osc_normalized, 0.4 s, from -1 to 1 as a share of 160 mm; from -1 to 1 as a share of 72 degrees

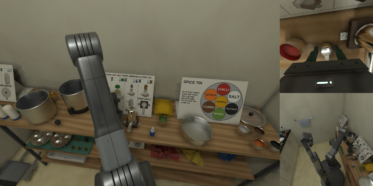R 476 11 796, -4 1 -100, -39 -92 0, 56. Base. Camera -86 -20 1531, 74 -18 -65, -24 -97 0

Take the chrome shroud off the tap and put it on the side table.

[0.003, -0.018, 0.468, 0.000, 0.000, 0.000, -0.31, 0.000, 0.000, 0.000]
